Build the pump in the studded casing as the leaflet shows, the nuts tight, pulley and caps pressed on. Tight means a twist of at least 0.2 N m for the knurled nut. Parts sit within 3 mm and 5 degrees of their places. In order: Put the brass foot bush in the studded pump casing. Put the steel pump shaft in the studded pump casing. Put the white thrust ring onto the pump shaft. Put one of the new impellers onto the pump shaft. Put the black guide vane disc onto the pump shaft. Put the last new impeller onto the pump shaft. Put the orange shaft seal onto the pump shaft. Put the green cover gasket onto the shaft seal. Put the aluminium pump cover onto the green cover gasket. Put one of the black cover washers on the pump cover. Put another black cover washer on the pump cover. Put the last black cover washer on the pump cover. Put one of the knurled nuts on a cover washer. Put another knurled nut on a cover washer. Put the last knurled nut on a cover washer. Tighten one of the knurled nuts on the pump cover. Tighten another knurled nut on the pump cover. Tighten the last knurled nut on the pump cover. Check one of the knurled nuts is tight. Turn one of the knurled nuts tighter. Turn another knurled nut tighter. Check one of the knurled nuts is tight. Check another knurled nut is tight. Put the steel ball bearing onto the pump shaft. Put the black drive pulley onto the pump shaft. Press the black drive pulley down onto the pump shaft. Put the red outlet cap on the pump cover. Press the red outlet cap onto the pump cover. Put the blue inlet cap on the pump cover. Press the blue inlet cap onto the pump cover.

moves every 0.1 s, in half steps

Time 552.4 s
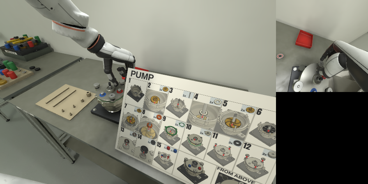C539 R479582371501600500578500562017t522540677i522594678m509562605r486557594l469555585e447454266

R503498496503456501500
R503496496503472501500
R504496498503488501500
hold
hold
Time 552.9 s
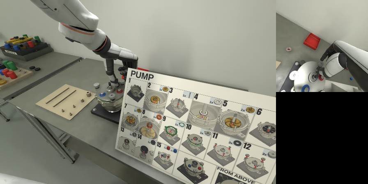C539 R479582370500600501561499579017t522540677i521593678m509562605r486557594l470555585e448453262

Rt500505500i501495500
hold
Rt500505500i501495500
Rt500505500i500499500
Rt500501499i500498499
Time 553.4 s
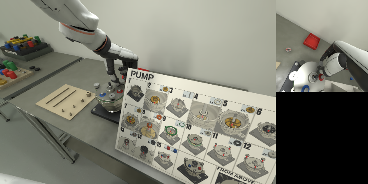C539 R479582370500600501562499578010t522544677i522590678m509562605r486557594l470555585e448453262

Rt500505498i500493498m500500499r500500498l500501499
Rt500509497i501489497m500500495r500500496l501500496
Rt501512497i502487497r500500496l501501496
R501498497500504500500m500500495r500500496l501501496
R501500497500516500500m500500496r500500496l501501496
R499500498500530500500t500511497m500500496r500501496
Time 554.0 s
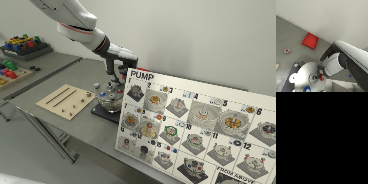C539 R479582370500600501569499573008t521545676i522587678m509562598r486557587l471557579e448453263

R499500498500544500500m500500496r500501496l500500497
R499500498500554500500t502511497m500500496r500501496l500500497
R499500498497556499500m500500496r500501496l500500497
R501500497497556499500m500500496r500501496l500501497
R501500497497558499500
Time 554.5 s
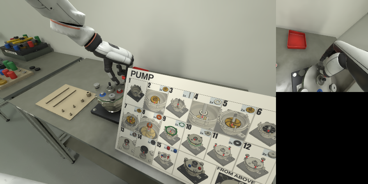C539 R479582370501600501596499529008t521545676i522587678m509562592r486559582l470557574e446455271

R499500498498558501500t503511497m500501497r500502498l500501498
R499500498498556501500
R501498497497556499500m500502498r499502498l500502499
R499500498497558499500
R499500498498558501500
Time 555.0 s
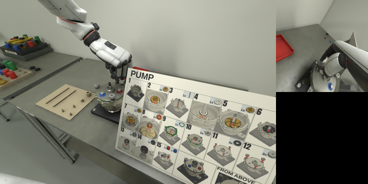C539 R478582370502600500596499474009t521546676i522588678m509564589r485561579l469560572e445462285

R501500497498556501500
R501500497498556501500
R500500500501558502500
R500500500501558502500
R500500500498556501500
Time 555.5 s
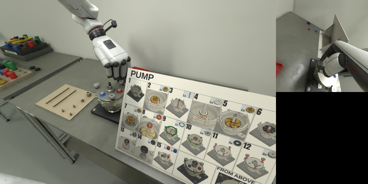C539 R478582370502600500568499426009t521546676i522588678m509564589r485561579l469560572e447470297

R502500499498556501500
R501500497501556502500
R499498498501558502500
R501498497501558502500
R502500499501558502500
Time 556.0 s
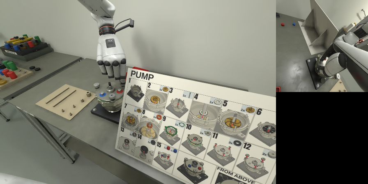C539 R478582370502600499519499402009t521546676i522587678m509564589r485561579l469560572e453479306

R502498499501556502500
R502498499501556502500
R499500498501556502500
R499498498501552502500
R501498497501540502500
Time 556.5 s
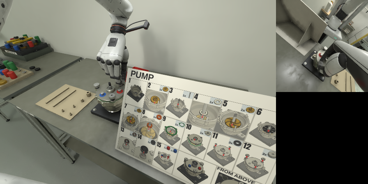C539 R478582371501600498467499406006t522547676i523586678m509564589r485561579l469560572e460484309

R501498497502528504500
Rt502509498i501491497
hold
Rt500509498
hold
Rt500505499i501494499
Rt500501500i500499500
Rt501499500i500501500
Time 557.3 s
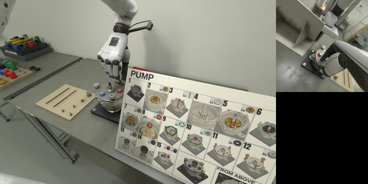C539 R478582371499600499459499409006t521548676i522585678m509564589r485561579l470560572e462484309

Rt501498500i500501500
Rt501498500i500502500
Rt501497500i500502500
Rt500497500i500504500
Rt500497500m500499503r500499502l500499502
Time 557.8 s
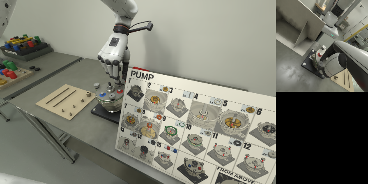C539 R478582371499600499459499409012t522544676i522589678m509564589r485561579l470560572e463484309

Rt499497500i499504500m500498509r500498506l500498505
Rt499497500m500497511r501495507l501496506
R501498497500496500500i499502500m500499509r501497510l501497508
R501498497500484500500m500500507r500499508l500499507
R500500500502468499500t500499501m500501505r500501506l500500505
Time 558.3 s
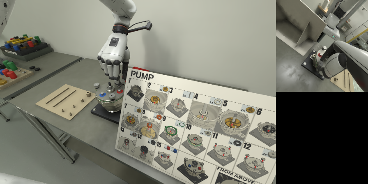C539 R478582371499600499467499405015t521541676i521593678m509561602r486557591l470556583e462484309

R499500498502452499500t500499501r500500503
R501498497499440498500m499501502r500500502l500499501
R502498499499438498500i500501500
R500498500499438498500m500500501
R499498498499438498500
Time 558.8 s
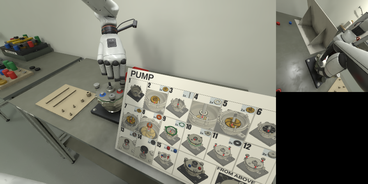C539 R478582371500600499524499403017t521540677i521594678m509562605r486557594l470555584e454480307

R499498498501438497500
R501498497501438497500
R501498497501438497500
R501498497500438500500
R501498497500438500500
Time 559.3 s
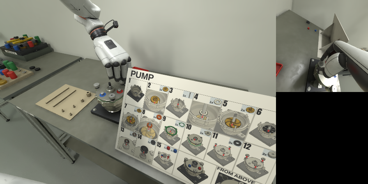C539 R478582370500600499575499434017t521540677i521594678m509562605r486557594l470555584e448471298

R499498498502438499500
R499496498502438499500
R500498496501438497500
R500498496501438497500
R500498496502438499500
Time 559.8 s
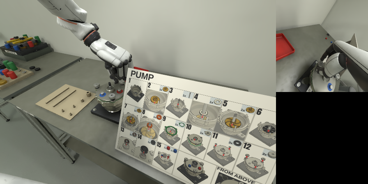C539 R478582370501600500599499488017t522540677i522594678m509562605r486557594l469555584e445462285

R501498497503438501500
R501498497503440501500
R501498497502440499500
R503498496502438499500
R502498495503438501500
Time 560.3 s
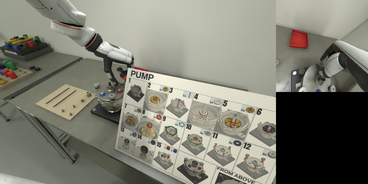C539 R479582370501600500588499547017t522540677i522594678m509562605r486557594l469555584e446455271

R503498496503438501500
R501498497503444501500
R501498497503458501500
R504498498503472501500
hold
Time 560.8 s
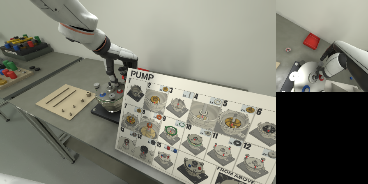C539 R479582371501600501562499579017t522540677i522594678m509562605r486557594l469555584e448453263

R502498499500498500500
R501498497500500500500
Rt500505500i500497500
Rt500506500
Ri500496500
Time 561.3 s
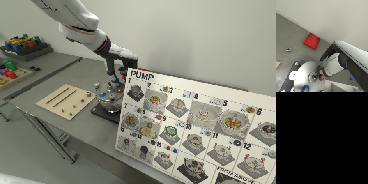C539 R479582370500600501562499579012t522544677i522592678m509562605r486557594l470555584e449453262

Rt500505500i500496501
Rt499500500
Ri500495500
Rt500505498i501495498r500500499
Rt501510497i502491497m500500496r500500496l500501497
Rt501514496i502488496l501501496
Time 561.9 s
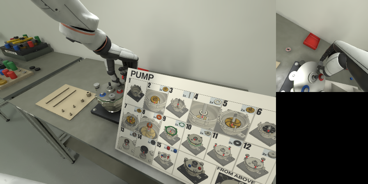C539 R479582370500600501562499579007t522547676i522588678m509562603r486557592l470556583e449453262

Rm500500495r500500496
R500498500500504500500m500500495r500500496l501501496
R501498497500514500500r500500496
R501498497500528500500m500500496r500501496l500501497
R499498498500542500500m500500496r500501496l500501497
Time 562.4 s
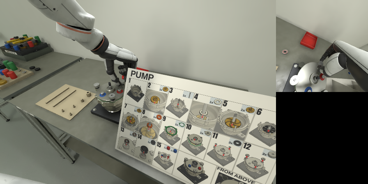C539 R479582370500600501573499568006t520548676i522587678m509562596r486558586l470557577e448453264

R499498498500552500500
R500498500500554500500t503512497m500500496r500501496l500501497
R500498500499552498500m500500496r500501496l500501497
R502498499499554498500
R502498499498554501500t504512497m500501497r500502498l500501498
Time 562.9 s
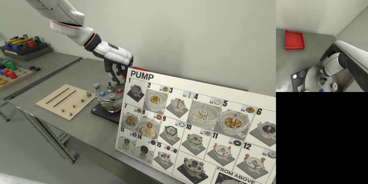C539 R479582370501600502597499523006t519547676i522587678m509562591r486559580l470559573e446456273

R501498497498554501500
R499498498498554501500
R499498498498554501500
R499498498498550501500
R500498500497540499500
